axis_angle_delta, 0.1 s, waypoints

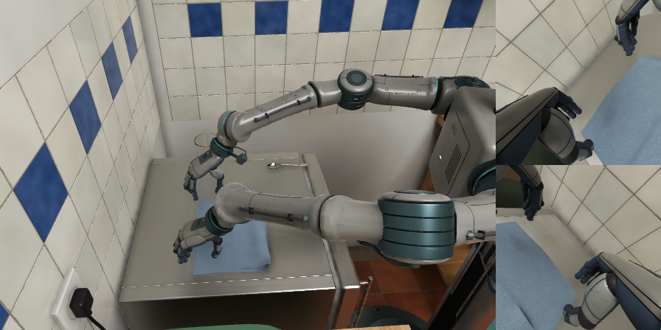R 724 43 907, -3 -1 -100, 86 50 -4, 50, tips 15 15 122, 21 80 123, 4 80 123, -13 80 120, -27 82 106. L 669 244 907, -2 0 -100, -100 -4 2, 50, tips 15 -15 122, 21 -80 123, 4 -80 123, -12 -80 120, -28 -82 106. Camera 420 744 1609, 19 -76 -62, -97 -24 -2

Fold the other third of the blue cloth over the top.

right position: 0.1 0.0 -0.3; rotation: -0.10 -0.77 -0.63 0.7; gripper: 5.0; thumb: 0.0 0.0 0.0; ring: 0.0 -0.1 0.0; little: 0.0 0.0 0.0
left position: 0.0 0.1 -0.2; rotation: -0.16 -0.59 0.79 0.5; gripper: 5.0; thumb: 0.0 0.0 0.0; ring: 0.0 0.1 0.0; little: 0.0 0.0 0.0
